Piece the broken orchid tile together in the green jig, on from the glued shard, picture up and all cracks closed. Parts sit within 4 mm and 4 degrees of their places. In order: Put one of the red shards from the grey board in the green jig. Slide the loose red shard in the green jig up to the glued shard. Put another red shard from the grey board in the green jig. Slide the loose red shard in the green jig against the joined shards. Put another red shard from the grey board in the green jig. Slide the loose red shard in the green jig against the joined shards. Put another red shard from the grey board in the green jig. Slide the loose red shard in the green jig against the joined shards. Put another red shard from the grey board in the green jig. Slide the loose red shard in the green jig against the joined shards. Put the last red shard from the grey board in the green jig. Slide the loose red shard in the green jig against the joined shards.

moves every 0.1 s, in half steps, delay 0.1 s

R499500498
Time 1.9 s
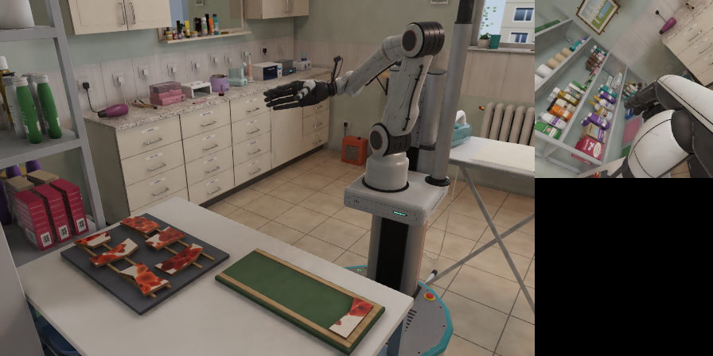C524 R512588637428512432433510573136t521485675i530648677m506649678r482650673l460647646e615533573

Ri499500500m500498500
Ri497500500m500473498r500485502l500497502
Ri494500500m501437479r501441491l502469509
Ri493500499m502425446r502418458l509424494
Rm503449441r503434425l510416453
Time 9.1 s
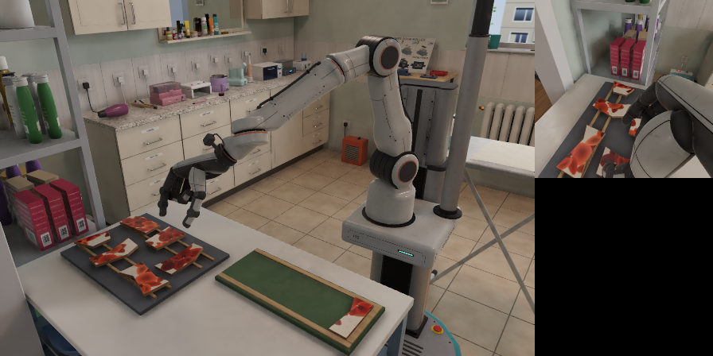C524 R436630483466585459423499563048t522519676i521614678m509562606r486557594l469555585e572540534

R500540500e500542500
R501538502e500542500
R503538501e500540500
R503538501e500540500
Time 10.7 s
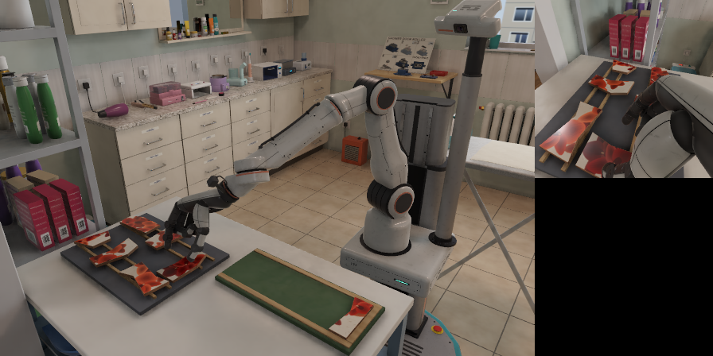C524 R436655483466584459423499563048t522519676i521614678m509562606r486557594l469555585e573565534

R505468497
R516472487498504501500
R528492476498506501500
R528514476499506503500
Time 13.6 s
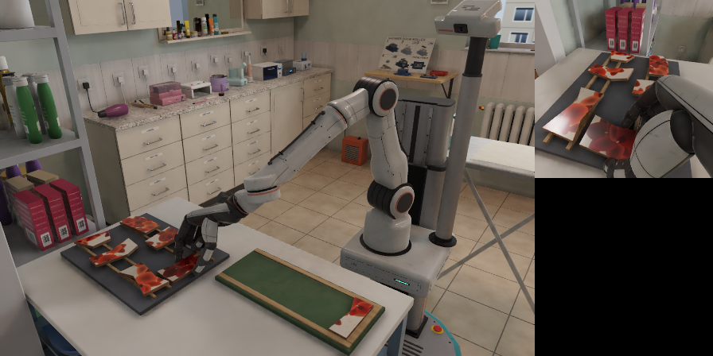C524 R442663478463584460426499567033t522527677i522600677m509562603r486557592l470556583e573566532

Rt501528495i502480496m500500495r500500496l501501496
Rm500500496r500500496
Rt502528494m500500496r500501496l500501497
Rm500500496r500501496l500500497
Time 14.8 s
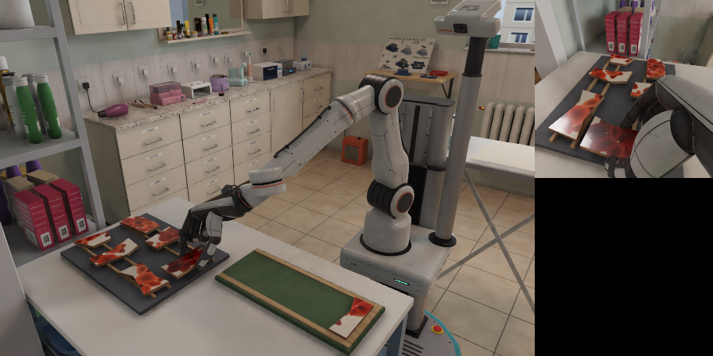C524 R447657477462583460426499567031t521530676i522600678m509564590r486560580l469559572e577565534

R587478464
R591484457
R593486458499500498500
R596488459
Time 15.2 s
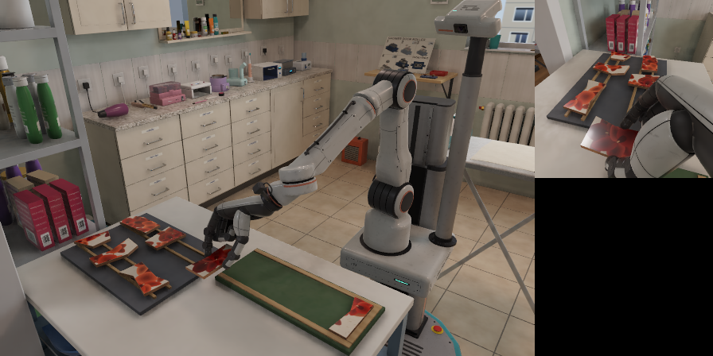C524 R466652468461583460426498568031t521530676i521600677m509564589r485561580l469559572e587562538

R595494457
R598500453
R599502452499500498500
R598500453
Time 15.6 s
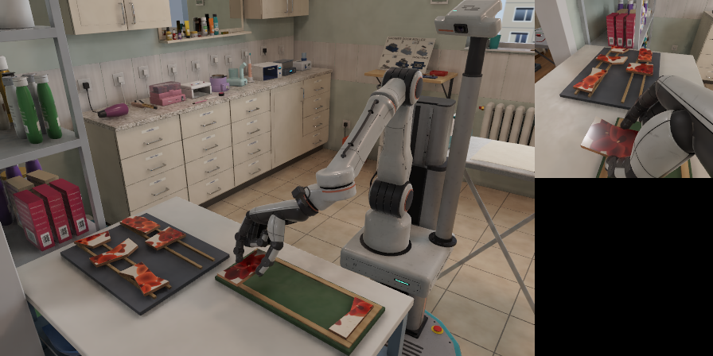C524 R487651459461583460427498568031t521530676i521601677m509564589r485561580l469559572e594562543

R599502455
R599504460
R595508461498500496500
R594512460
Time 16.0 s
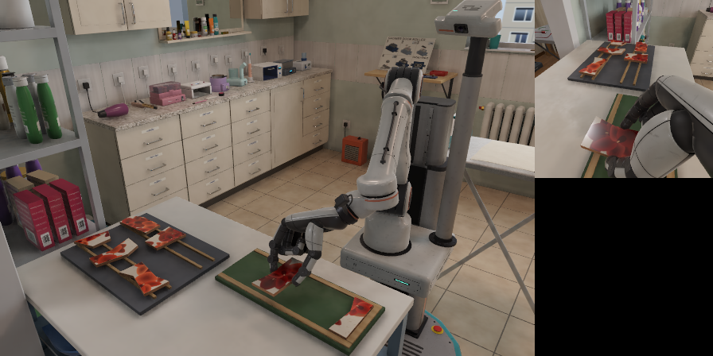C524 R509652450460583460427498569031t521530676i521601677m509564589r485561580l469559572e595562545

R592518459
R582522462
R562526471
R540526482
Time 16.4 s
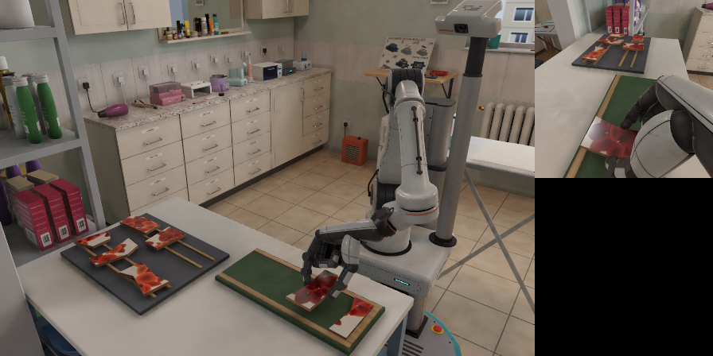C524 R528656441460583460428498569031t521530676i521601677m509564589r485561580l469559572e595562540

R518518492
hold
hold
R499498503499500498500
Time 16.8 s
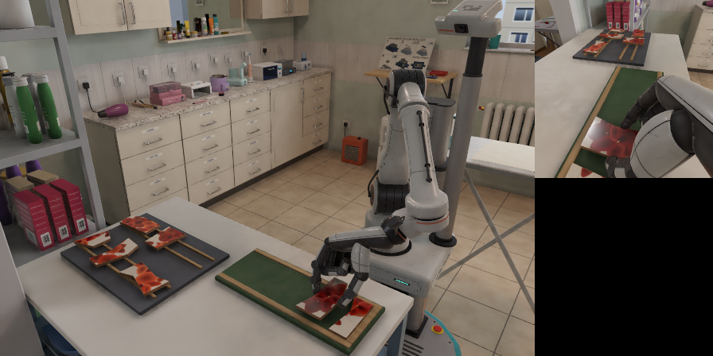C524 R532659439461583460427499569031t521530676i521601677m509564589r485561580l469559572e595562537

Rt501524495i504477494
R498508505497498504500
R495516507496496509500
R497518506495498507500
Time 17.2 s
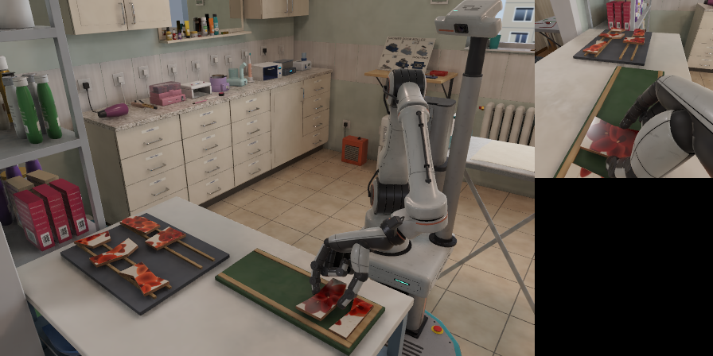C524 R531660440460582458427499568031t520530676i522600678m509564589r485561580l469559572e595562538

R498514501
R495508496
R492504493
R493504495
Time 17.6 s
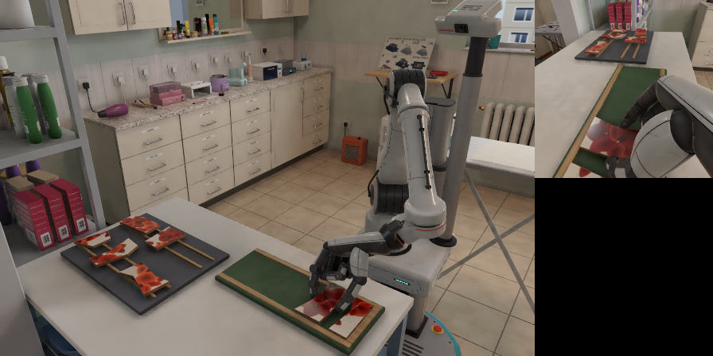C524 R530662439459580456426499568031t521530676i522601678m509564589r485561580l469559572e595562537

Rt502518497i502483496
R497504499501500502500t501506499i501494499
Rt500499500i500501500
Ri500501500
Rt499498500i500501500
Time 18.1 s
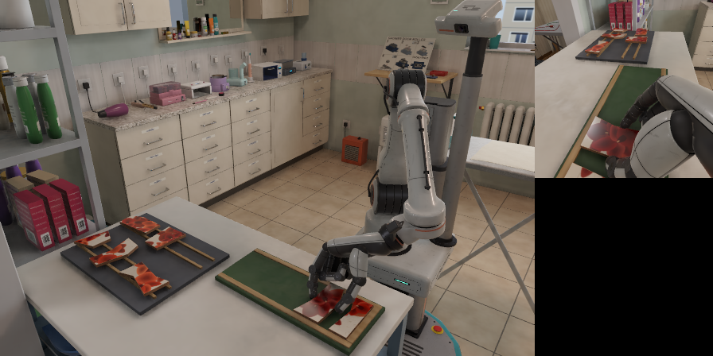C524 R530663439459580456426499568033t521529676i522602678m509564589r485561580l469559572e595562536

Rt499497500i500501500
Rt499493500i500504500m500499502r500499502l500499502
Rt500492500i500505500m500499508r500500505l500500504
Rm500499508r500498505l500499505
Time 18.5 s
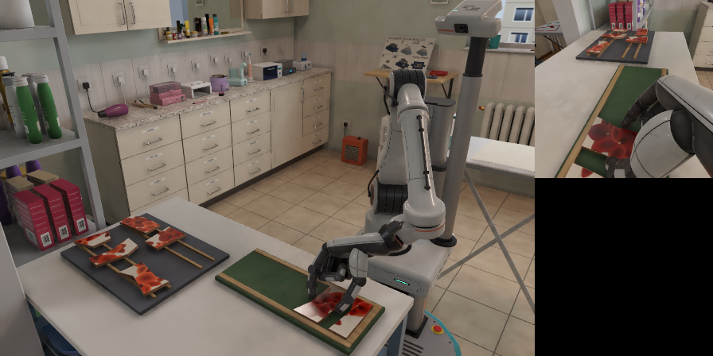C524 R530663439459580456426499567035t522528676i522605678m509564590r485561580l469559573e595562536

Rt499494501m500500509r501495506l501497508
Rm500499507r501497506
Rt498497501m500499506r500498505l501500503
Rm500499504l501500502
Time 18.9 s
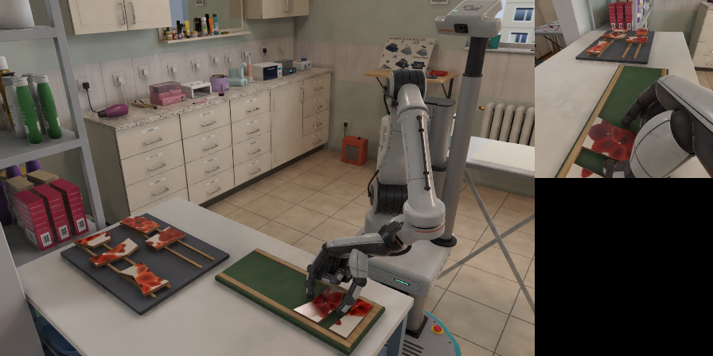C524 R530663439458580456426499568042t523522677i522609678m509563601r486556588l469556582e595562536

R496498502493500492500t497498500r500500503
R496496505487500484500
R497494504486500483500t499501500r500501502l500499501
R501494502488500486500t501502500i499501501
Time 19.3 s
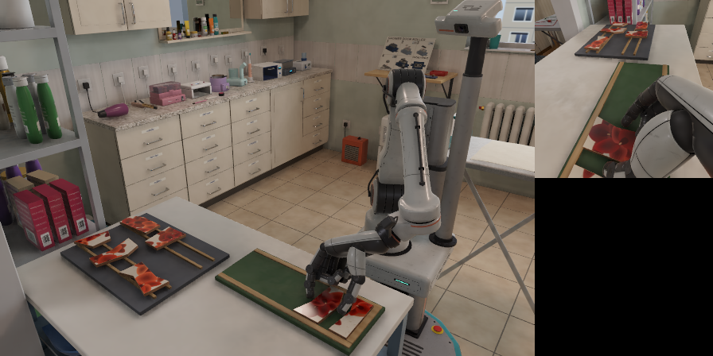C524 R530662439463580452427506568043t520521677i522609678m509562605r486556593l470556583e595562540

R511498492493500492500t501503500
R521502484i499499500
R526504481
R526504481i499496499
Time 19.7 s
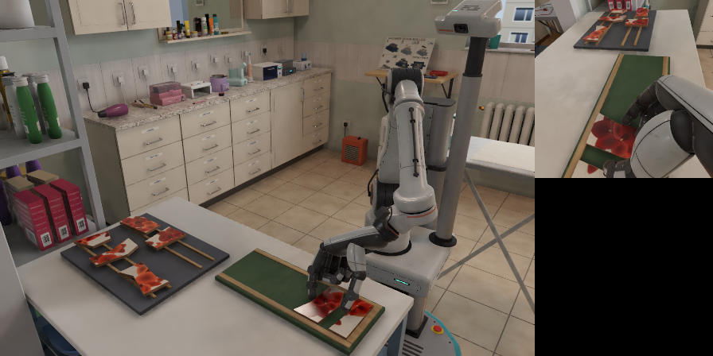C524 R532661437467579448427514567042t521523677i522612679m509562605r486557594l469555584e595562542

R519504485
R514504488i499496500
hold
hold
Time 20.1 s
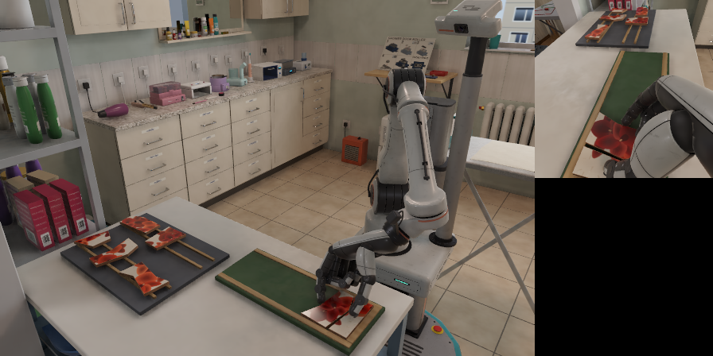C524 R536661434467579448427514567041t521524677i521610678m509562605r486557594l469555584e595562539

hold
R504504498i499496500
R505504497
R507504496i499495499
R507504496
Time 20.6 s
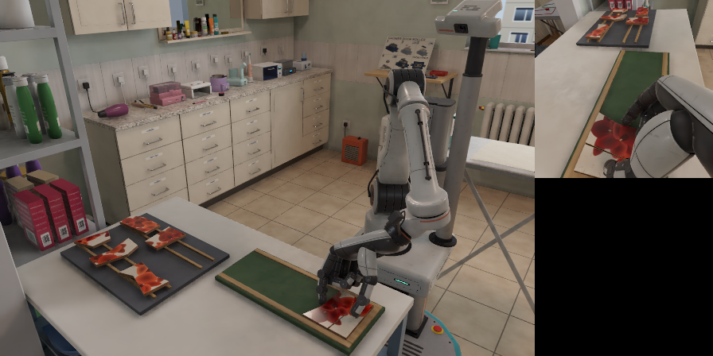C524 R537661434467579448427514567041t521524677i521611679m509562605r486557594l469555584e595562539

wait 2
Ri499493500
hold
R502502499i499492499
R497498504i500492499
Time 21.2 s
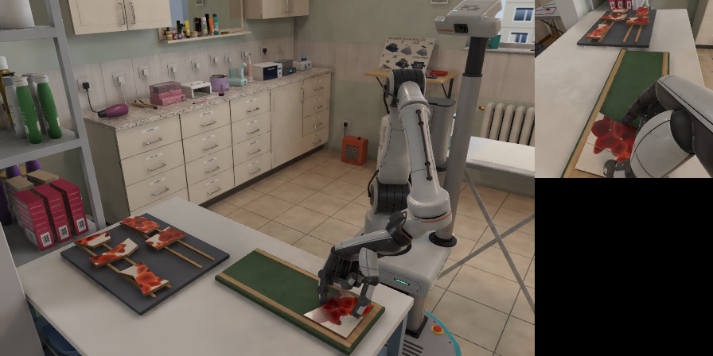C524 R537661433467579448427514567042t521524677i521611678m509562605r486557594l469555584e595562539

R491490509t500499500
R483474514501496497500
R471460518504490495500t500498500i500501500
R448452531510478492500t500495500i500509501
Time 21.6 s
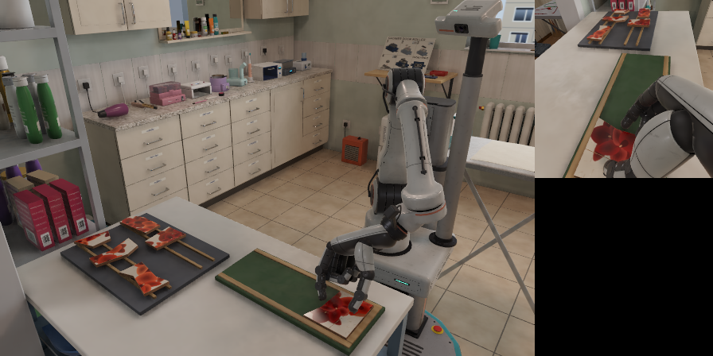C524 R534657435470580448426514565039t521523677i521605677m509562605r486557594l469555584e595562542

R426452543518466490500t500500499i500505501
R414462552522462490500t500496500i500507500
R411472554523462492500t500501500i500501500
R411478554522462495500t500495500i500506500
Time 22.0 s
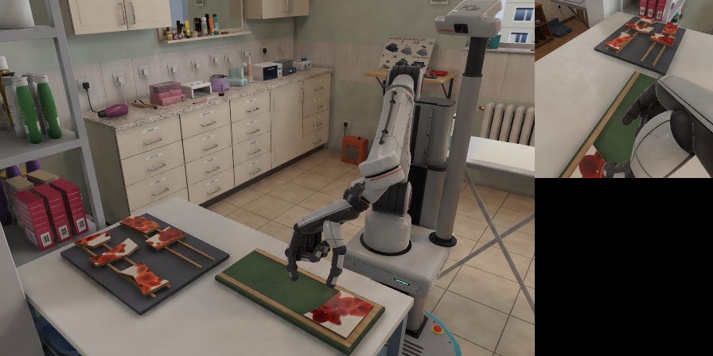C524 R519649444489588454412513546047t521520677i521613678m509562605r486557594l469555584e599562552

R412480555521464497500t500498500i500502500
R411484558522464499500t500495500i500504500
R405484559525462500500t500498500i501500500
R402486558524462503500t500495500i500505500
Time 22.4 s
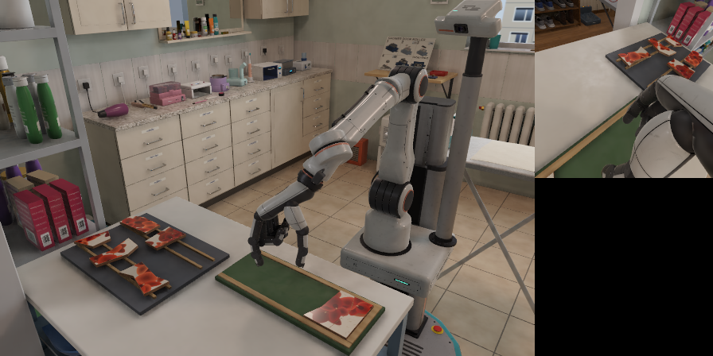C524 R500646457504595469403511520052t521516677i521617678m509562605r486557594l469555584e600562550

R401490557525462504500t500497500i500501500
R405492555523464505500t500495500i500505500
R402492558524464507500i500502500
R405496559524464510500t500495500i500506500
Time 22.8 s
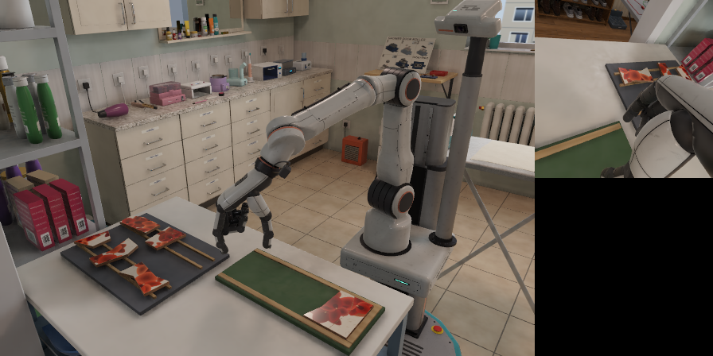C524 R479643470509599489401508492059t521511677i521621678m509562605r486557594l469555584e591562542

R407502560524462510500t500491500i500510500
R410504561523462513500t500489500i500512500
R407504560521462514500
R409506559520462516500t500496500
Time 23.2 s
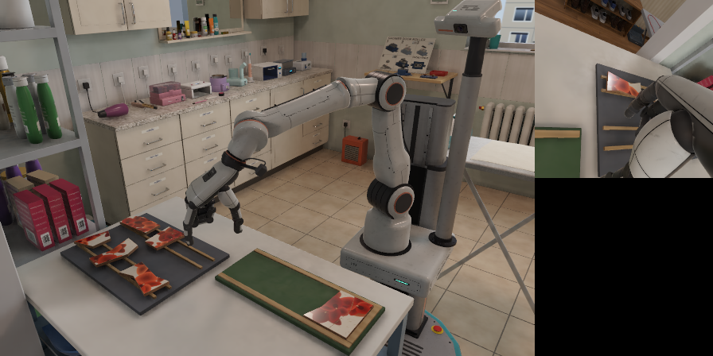C524 R458644484502600509407505464076t521500677i521633678m509562605r486557594l469555584e579563538

R411510558519462517500
R414512559520462519500
R417516561519462522500
R423524558516462521500
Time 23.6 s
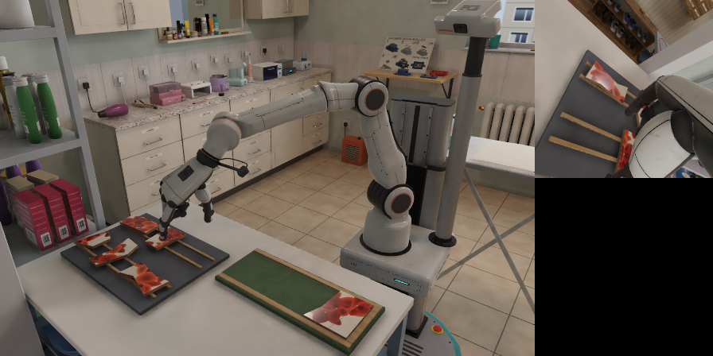C524 R437646498486596522421503438079t521498677i521635678m509562605r486557594l469555584e568567537

R424530557514462522500
R436538546511468519500
R458542532506480515500
R477534517503490510500
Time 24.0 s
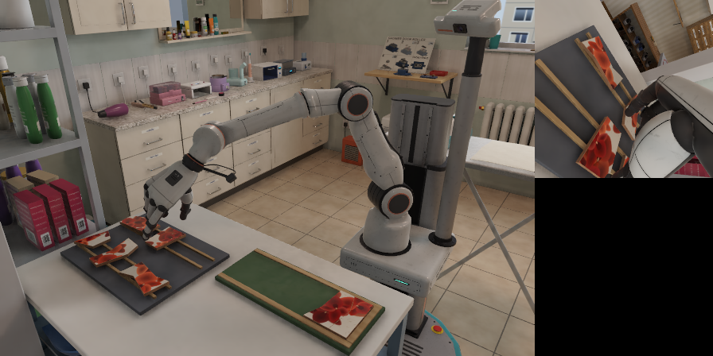C524 R420653509467591525440500420079t521498677i521635678m509562605r486557594l469555584e558570539

R494514506
hold
hold
hold
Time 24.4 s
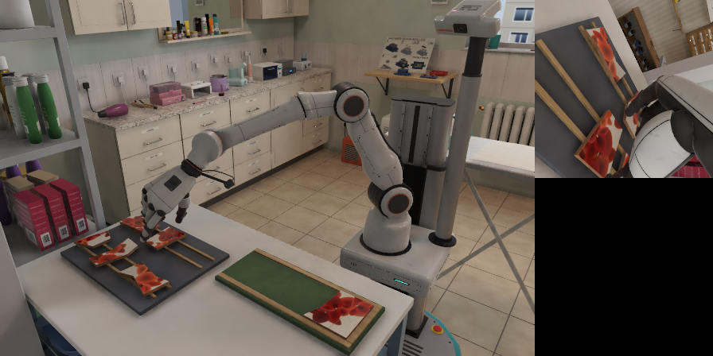C524 R418656511464590525442499419079t521498677i521635678m509562605r486557594l469555584e556571539

hold
R504498498
R504500495
hold
hold
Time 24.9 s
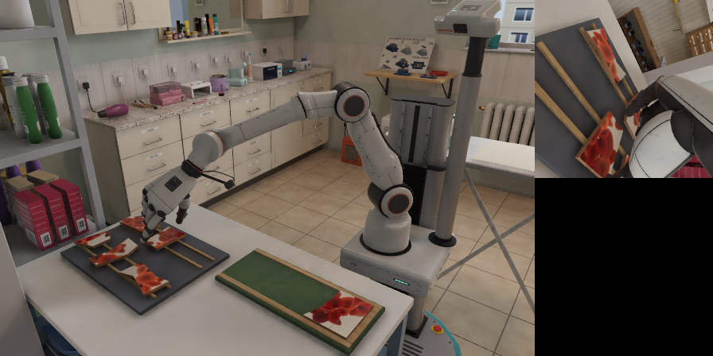C524 R419656510464590525441499419079t521498677i521635678m509562605r486557594l469555584e556571539

R503500501
R503512501
R504524500
R504526498
R502522499t500501500i500499500
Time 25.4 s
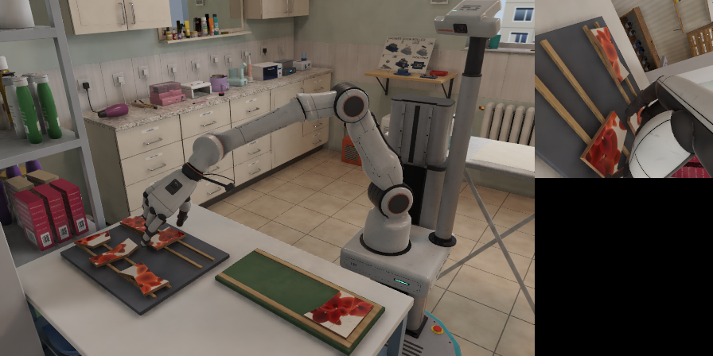C524 R419659510464590525441499419079t521498677i521635678m509562605r486557594l469555584e555572539

R503516501t500505501i500496501m500500499r500501499l501500500
R504508500t500501500i500499500m500500501r500501500
R503500501t500506501i500494501m500500499r500500499l501500499
Rt501515501i501486501m500500496r500500496l500501497
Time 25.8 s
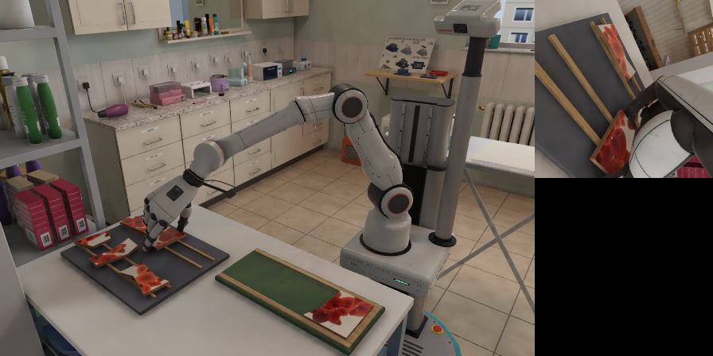C524 R419663509464590525441499419075t521500677i521632679m509562605r486557593l470555584e555572539

R503500501499500498500t501524501i501477501l501500496
Rt502521500i502480500m500500495r500500496l501501496
Rt502520499i502480499m500500495r500500496l501501496
Rm500500496r500500496
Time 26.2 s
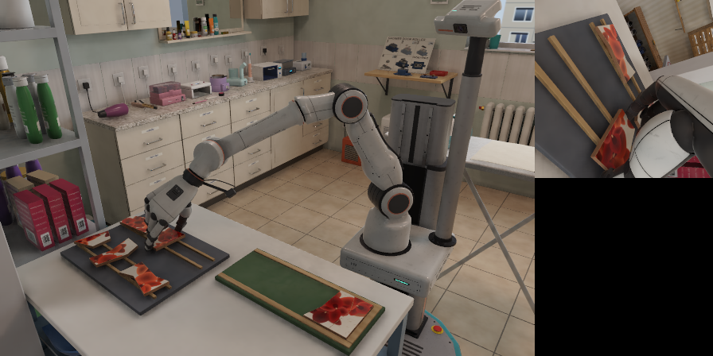C524 R419663509464590525441499419062t520509678i521624679m509562600r486557589l470556580e554572539

Rt502521499i501479499m500500496r499501496l500501497
Rt502522499i501478499m500500496r499501496l500501497
Rm500500496r500501496l500501497
Rm500500496r500501497l500501497
